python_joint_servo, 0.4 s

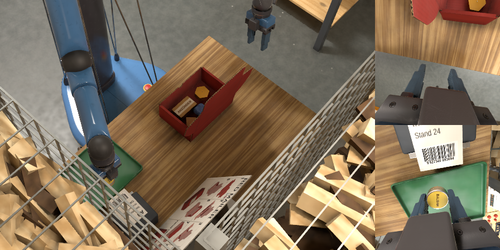R joints 30 23 73 0 -96 -26, 513 -463 868, 0 0 -100, -6 -100 0, 43. L joints 9 17 100 13 -106 -97, 559 242 970, 20 -18 -96, -98 2 -21, 50. Torso joints 747. Base. Camera 1129 -846 2503, -30 38 -87, 74 67 4
right.servo_j([0.518, 0.408, 1.275, -0.002, -1.680, -0.462])
right.gripper.move(0.043)
left.servo_j([0.153, 0.291, 1.751, 0.221, -1.858, -1.686])
left.gripper.move(0.050)
torso.move(0.747)
base.move(0.000, 0.000, 0.000)

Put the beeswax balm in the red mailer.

right.servo_j([0.431, 0.343, 1.401, -0.004, -1.741, -0.375])
right.gripper.move(0.032)
left.servo_j([0.156, 0.291, 1.751, 0.223, -1.857, -1.688])
